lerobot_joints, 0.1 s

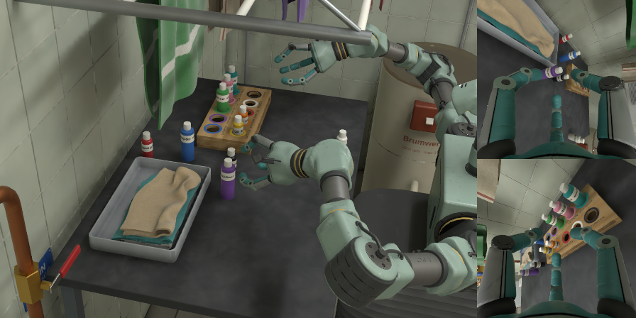R joints 98 82 -68 117 -118 63 10, 540 -382 154, 89 25 -39, -38 -10 -92, 51, tips 0 -33 147, 29 16 147, -29 17 147. L joints 128 49 -99 128 -130 63 49, 518 105 166, 77 -44 -46, 40 -23 89, 52, tips 0 34 147, 29 -17 146, -30 -17 146. Torso joints 12. Base. Camera 270 1289 1027, 19 -80 -57, -97 -25 3
{"right_j1.pos": 98.3, "right_j2.pos": 81.6, "right_j3.pos": -68.2, "right_j4.pos": 116.9, "right_j5.pos": -118.3, "right_j6.pos": 62.9, "right_j7.pos": 9.7, "right_grip.pos": 36, "right_thumb_x.pos": 0.0, "right_thumb_y.pos": -33.4, "right_thumb_z.pos": 146.8, "right_index_x.pos": 29.2, "right_index_y.pos": 16.4, "right_index_z.pos": 147.0, "right_middle_x.pos": -29.1, "right_middle_y.pos": 16.8, "right_middle_z.pos": 147.2, "left_j1.pos": 128.4, "left_j2.pos": 49.2, "left_j3.pos": -98.9, "left_j4.pos": 128.4, "left_j5.pos": -129.7, "left_j6.pos": 63.5, "left_j7.pos": 49.3, "left_grip.pos": 37, "left_thumb_x.pos": 0.0, "left_thumb_y.pos": 34.1, "left_thumb_z.pos": 146.9, "left_index_x.pos": 29.1, "left_index_y.pos": -16.9, "left_index_z.pos": 146.4, "left_middle_x.pos": -29.8, "left_middle_y.pos": -17.2, "left_middle_z.pos": 146.4, "t1.pos": 11.8, "forward.pos": 0.0, "left.pos": 0.0, "turn_left.pos": 0.0}

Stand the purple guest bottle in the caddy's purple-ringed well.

{"right_j1.pos": 98.3, "right_j2.pos": 81.6, "right_j3.pos": -68.2, "right_j4.pos": 116.9, "right_j5.pos": -118.3, "right_j6.pos": 62.9, "right_j7.pos": 9.7, "right_grip.pos": 36, "right_thumb_x.pos": 0.0, "right_thumb_y.pos": -33.7, "right_thumb_z.pos": 146.8, "right_index_x.pos": 28.6, "right_index_y.pos": 16.7, "right_index_z.pos": 146.9, "right_middle_x.pos": -29.2, "right_middle_y.pos": 17.0, "right_middle_z.pos": 147.1, "left_j1.pos": 124.9, "left_j2.pos": 47.5, "left_j3.pos": -98.3, "left_j4.pos": 126.4, "left_j5.pos": -132.3, "left_j6.pos": 60.0, "left_j7.pos": 50.1, "left_grip.pos": 37, "left_thumb_x.pos": 0.0, "left_thumb_y.pos": 33.8, "left_thumb_z.pos": 146.9, "left_index_x.pos": 29.4, "left_index_y.pos": -17.2, "left_index_z.pos": 146.5, "left_middle_x.pos": -29.8, "left_middle_y.pos": -17.3, "left_middle_z.pos": 146.3, "t1.pos": 11.8, "forward.pos": -0.2, "left.pos": 0.2, "turn_left.pos": 0.0}
